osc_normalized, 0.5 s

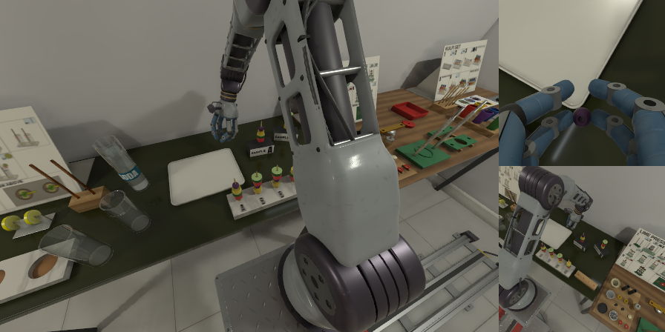R 860 66 81, -17 30 -94, 86 52 1, 14, tips 18 -15 146, 18 15 146, -18 17 147, -18 -17 147. Base. Head -21 48. Camera 305 162 519, 62 -24 -75, -36 -93 0

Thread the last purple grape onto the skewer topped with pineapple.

[-0.618, -0.412, 0.176, 0.003, -0.003, 0.402, 0.78, 0.000, 0.000, 0.000, 0.000, 0.000, 0.000, 0.000, -0.009, -0.005, 0.000, 0.006, 0.001, 0.000, 0.000, 0.000, 0.000, 0.000]
